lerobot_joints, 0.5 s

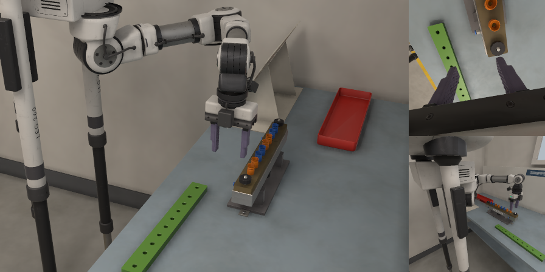R joints -49 94 82 124 82 94 18, 628 -91 185, 1 0 -100, 100 -5 1, 60. Torso joints 686. Base. Camera 919 -1130 797, -28 83 -47, 94 34 3
{"j1.pos": -48.7, "j2.pos": 94.1, "j3.pos": 82.0, "j4.pos": 123.5, "j5.pos": 82.5, "j6.pos": 94.4, "j7.pos": 17.6, "grip.pos": 55, "t1.pos": 685.5, "forward.pos": 0.0, "left.pos": 0.0, "turn_left.pos": 0.0}

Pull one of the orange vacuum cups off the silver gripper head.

{"j1.pos": -51.4, "j2.pos": 92.5, "j3.pos": 85.1, "j4.pos": 115.3, "j5.pos": 85.9, "j6.pos": 93.3, "j7.pos": 27.3, "grip.pos": 55, "t1.pos": 685.5, "forward.pos": -0.1, "left.pos": 0.1, "turn_left.pos": 0.0}
